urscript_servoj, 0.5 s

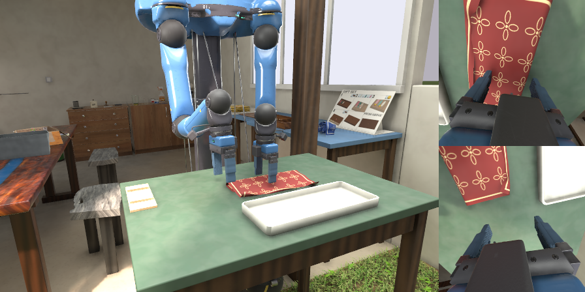R joints -5 6 112 0 -113 -84, 473 -179 88, 10 1 -100, 100 -2 10, 94. L joints -32 5 103 0 -108 -59, 404 14 30, 0 0 -100, -100 1 0, 84. Torso joints 686. Base. Camera 1209 -494 377, -90 37 -24, 39 92 -3
servoj([-0.0943, 0.1082, 1.9538, -0.0017, -1.9658, -1.4591]) # right
rq_move(1) # right
servoj([-0.5593, 0.0840, 1.7979, -0.0023, -1.8807, -1.0227]) # left
rq_move(26) # left
set_torso([0.686])
set_base([0.000, 0.000, 0.0000])

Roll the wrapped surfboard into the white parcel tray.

servoj([-0.5609, 0.0755, 1.7622, -0.0023, -1.8341, -1.0214]) # left
set_base([0.000, 0.000, -0.0002])
